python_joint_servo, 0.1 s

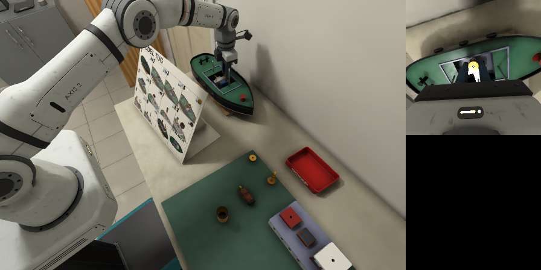R joints -12 70 48 0 61 -151, 774 158 105, -1 0 -100, -28 -96 0, 23. Torso joints 604. Base. Camera 307 -386 675, 28 50 -82, 79 -60 -10
arm.servo_j([-0.217, 1.227, 0.846, 0.005, 1.073, -2.640])
arm.gripper.move(0.023)
torso.move(0.604)
base.move(0.000, 0.000, 0.000)

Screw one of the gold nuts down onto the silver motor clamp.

arm.servo_j([-0.217, 1.229, 0.844, 0.006, 1.073, -2.463])
arm.gripper.move(0.013)
